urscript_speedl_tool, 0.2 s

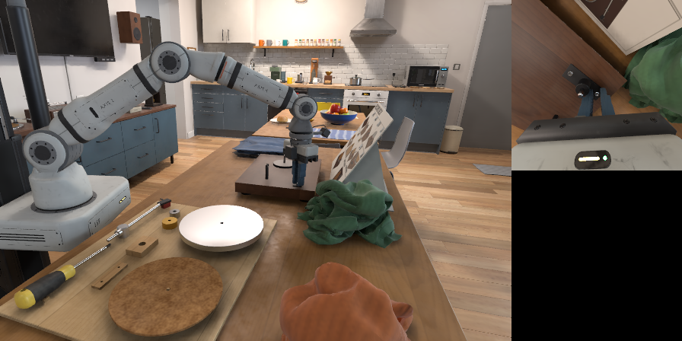R 136 339 884, 0 100 0, 51 0 -86, 13. Base. Camera 401, 1 33 94, 100 -2 0

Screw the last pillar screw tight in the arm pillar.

speedl(in_tool([0.001, 0.000, -0.003, 0.00, 0.00, -0.95]), a=5)
rq_move(202)
set_base([0.000, 0.000, 0.00])
